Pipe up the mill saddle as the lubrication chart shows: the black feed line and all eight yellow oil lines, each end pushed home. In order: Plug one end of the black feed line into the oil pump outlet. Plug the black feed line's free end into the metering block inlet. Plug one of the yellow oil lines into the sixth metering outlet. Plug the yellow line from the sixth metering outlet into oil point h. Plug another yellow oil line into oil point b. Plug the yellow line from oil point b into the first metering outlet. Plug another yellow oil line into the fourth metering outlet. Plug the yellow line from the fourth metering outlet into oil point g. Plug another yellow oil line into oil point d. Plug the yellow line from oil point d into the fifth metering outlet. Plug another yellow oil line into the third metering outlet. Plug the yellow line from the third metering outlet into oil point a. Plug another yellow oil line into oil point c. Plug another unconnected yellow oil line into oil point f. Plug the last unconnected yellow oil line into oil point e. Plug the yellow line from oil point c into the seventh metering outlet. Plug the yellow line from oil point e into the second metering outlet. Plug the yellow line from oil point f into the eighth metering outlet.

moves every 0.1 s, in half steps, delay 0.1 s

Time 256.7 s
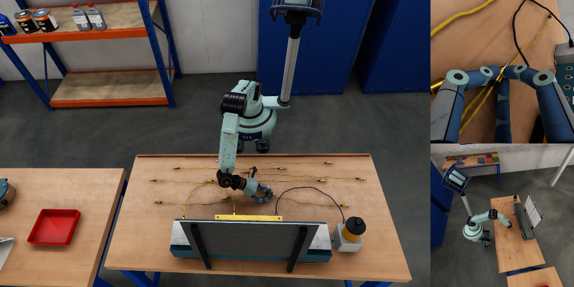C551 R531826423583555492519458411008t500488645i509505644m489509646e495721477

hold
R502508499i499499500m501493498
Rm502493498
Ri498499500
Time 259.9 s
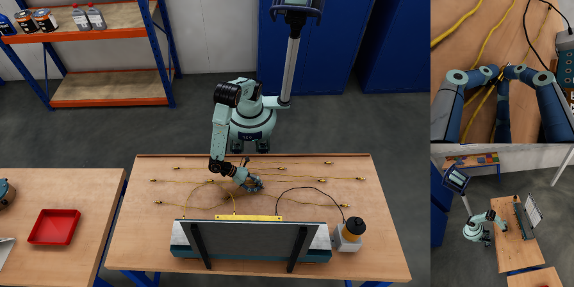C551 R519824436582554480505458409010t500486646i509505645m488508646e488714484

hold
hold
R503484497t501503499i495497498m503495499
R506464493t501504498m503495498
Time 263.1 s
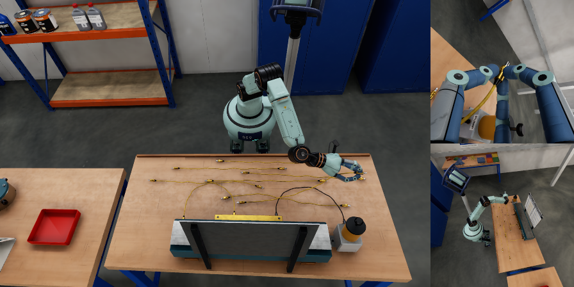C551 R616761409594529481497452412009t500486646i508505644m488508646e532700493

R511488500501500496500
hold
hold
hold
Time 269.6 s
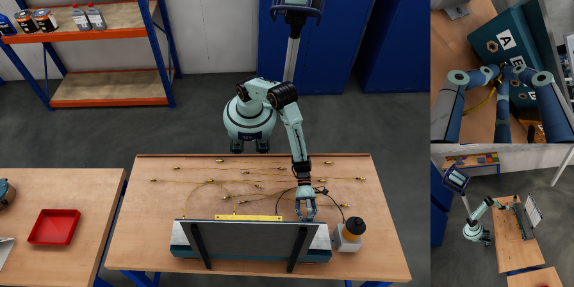C551 R568815383498536407413453484007t500487646i507505644m490507646e546718482

R501500491i494496497m508494495
R500500489t500508496i493496496m510493494
Rt500509495i492495496m511492494
hold
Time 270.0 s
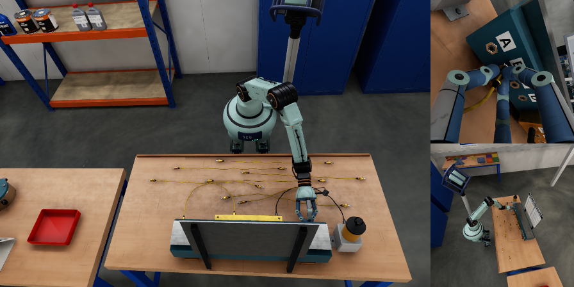C551 R569815382498536407413453484006t500487646i507504644m490507645e546719481

Ri493496496
hold
Rt500507497i495497497m508494496
Rt500502499i498499499m503498499
R499502498t500499500i501501500m499500500
R500502506506502500500t500497500i503502501m497501500
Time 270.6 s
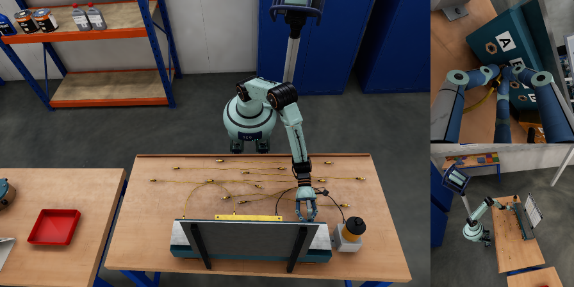C551 R569815382498536407413453484006t500486646i507504644m490507646e546719481

R502500516513504500500t500497500m497502500
R503500525515504501500i502501500
R501502525515504499500i502501500
R502502516510504498500i504502501m499500500
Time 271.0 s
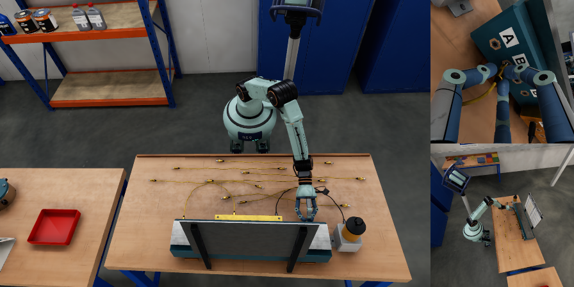C551 R569815385496543410413454482013t500483646i509506644m487509646e546716483

Rm499500500
Rt500499500i504502501m498500500
Ri503502501
hold
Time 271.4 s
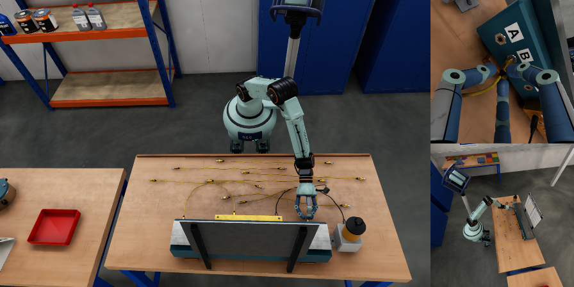C551 R569815387495547412412456482017t500482646i513507645m486509646e547714485

Ri502501501
R500498500
R502496499t500505500i497498500m503498500
Ri496498500
Rt500505500i496498500m503498500
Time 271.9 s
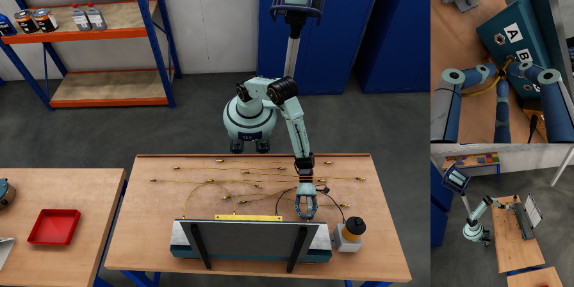C551 R569815387495547412412456482019t500483646i515509646m485509646e546714485

Rt500504500i496498500m503498500
Ri497498500m503498500
Rt500502499i497498499m502498499
Rt500505498i493496497m506496497
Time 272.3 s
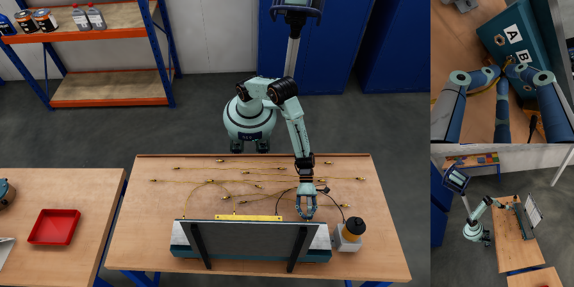C551 R569815387495547412412456482008t500489647i510506646m489507646e547714485

Rt500501499i499499499m501499499
Rt500504499i496497498m504498498
Rt500502499i498499499m502499499
hold
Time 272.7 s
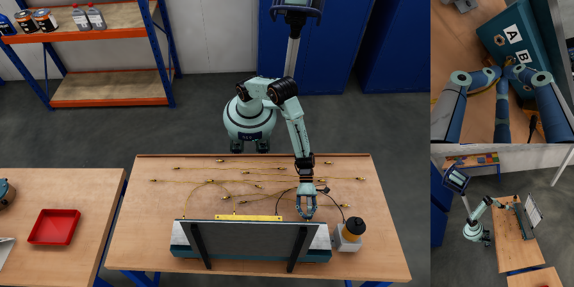C551 R569815387494547412412456482004t500490646i508505645m491505645e547714485

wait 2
R499500496
R495498493
R495498491
R496500489i498499499m503499499
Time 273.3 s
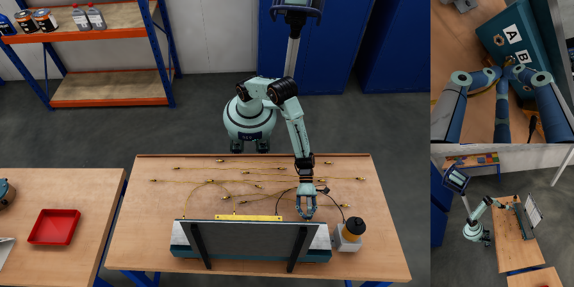C551 R569815387495547412412456482003t500491646i508504645m491505645e546714485

R499500485t500503499i497498499m504498499
R499498485i496498498m505498498
R498498484t500504499
R498498482
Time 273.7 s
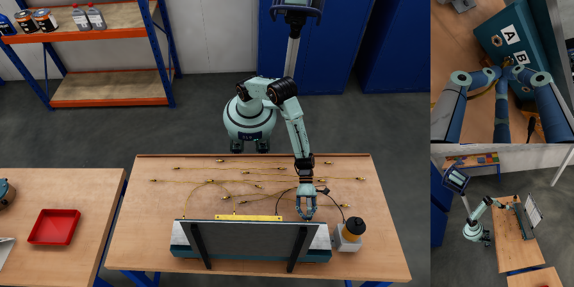C551 R568814386495547412412456482002t500491646i507504645m491504645e546714484

R498500484
Rt500504498
hold
hold
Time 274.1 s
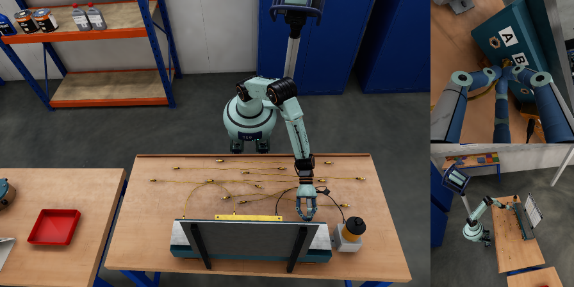C551 R568814385495547412412456482002t500491646i507504645m491504645e546715484

R499500496
R500498500
R501500502
R501500504
R500500506
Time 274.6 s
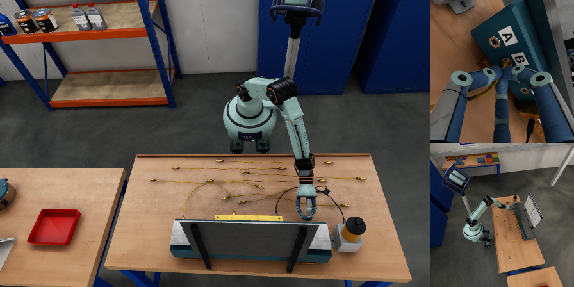C551 R568814385495547412412456482001t500491645i507504645m491504645e546714484

R500500506t500501500i499499500m502500499
Rt500502499i498499499m503499498
Ri497498498m504498498
Ri497498499m503498499
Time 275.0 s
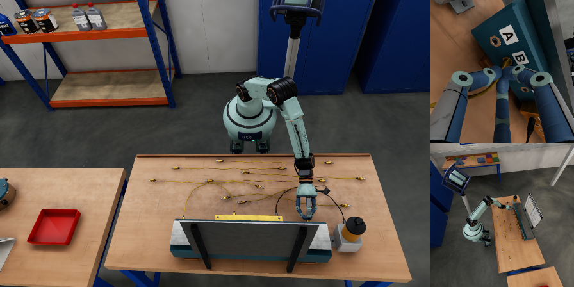C551 R568814386494547412412456482001t500491646i507504645m492505645e546714485

Rt500504498i496497498m504497498
Ri496498498
Rt500501499i500500499m501499499
Rt500494500i505503501m496502500
Rt500491501i509505502m492504501
Rt500491501i509505502m492504501
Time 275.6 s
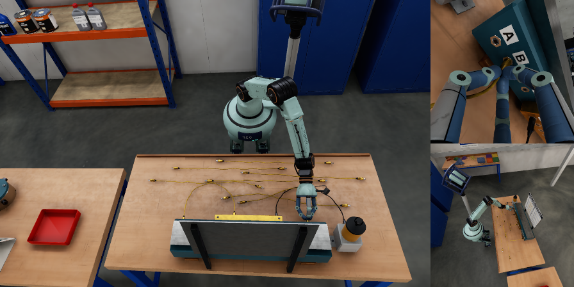C551 R568814386494547412412456482006t500488646i509505645m491506645e546714485

hold
Rt500498500
hold
hold
R499492504
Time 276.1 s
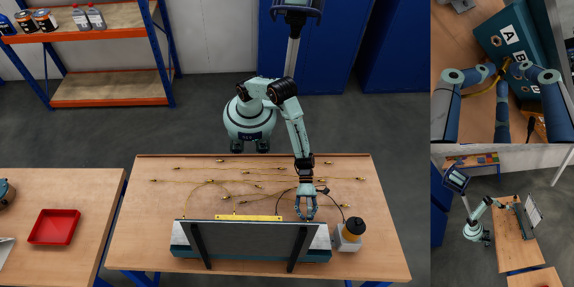C551 R568814386494547412412456482021t500481647i516509647m484509646e546714485

R502480510
R502470516
R499468520
R489474521500508500500
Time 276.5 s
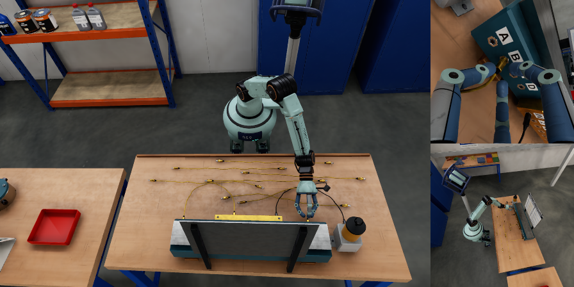C551 R569810388495547412412456482022t500481646i516510647m484509646e545711487

R478480521502516499500
R465480526503526501500
R454474532503532501500
R452470537504536499500
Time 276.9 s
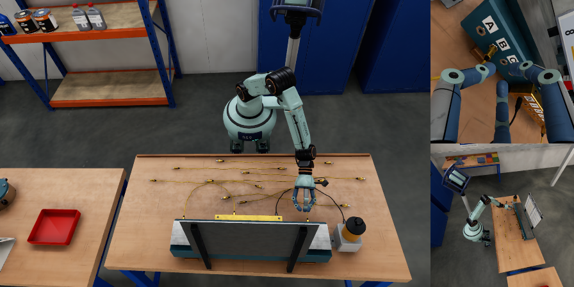C551 R564805393485548413411456491022t500481646i516509647m483509646e545706491

R452472537504538499500
R453484528503538501500
R452494520503540501500
R450502516500538500500
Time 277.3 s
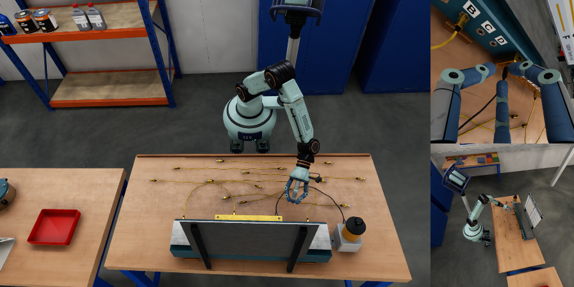C551 R552800401463549421411457515022t500481646i516509647m483510646e544702496

R448506515500538500500
R448508515500538500500
R450510516501538502500
R449510517501538502500
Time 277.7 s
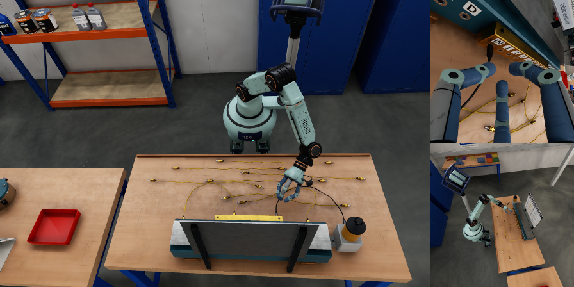C551 R541801405443550435418457539022t500481646i516509647m483510646e545704493

R448508515500538500500
R446510515500538500500
R448512515500538500500
R448516510500536500500
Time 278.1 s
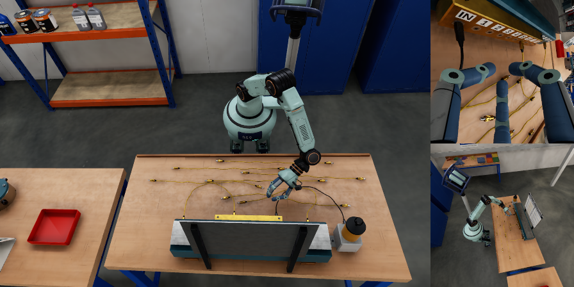C551 R529803409427550454433457560022t500481646i516509647m483510646e544708489

R450520508501536497500
R447526507501536497500
R443530506501538497500
R440532505501538496500
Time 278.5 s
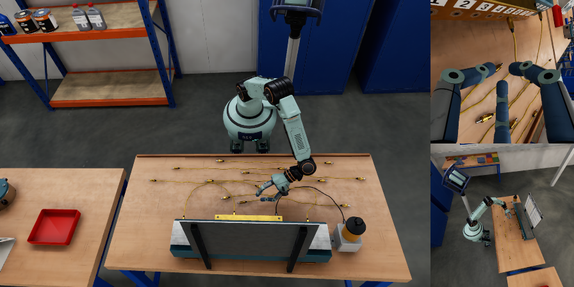C551 R517807412418552476451457576022t500481646i516509647m483509646e542714483

R444534505501534496500
R451538507501526497500
R463540505499518498500
R477536502
